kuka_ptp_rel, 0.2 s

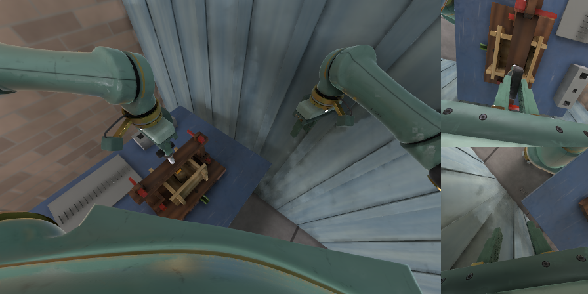R joints 69 38 -60 101 123 -135 72, 473 -199 232, 0 0 -100, -57 82 0, 45. L joints 102 56 -97 140 125 -105 87, 311 201 267, 0 0 -100, 50 87 0, 15. Torso joints 389. Base. Camera 118 12 612, 54 9 -84, 17 -99 0

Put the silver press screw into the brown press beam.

L: PTP_REL {A1 -0.89, A2 -0.09, A3 -0.26, A4 -0.20, A5 -1.24, A6 0.37, A7 -0.23}
L: GRIP(6.3)
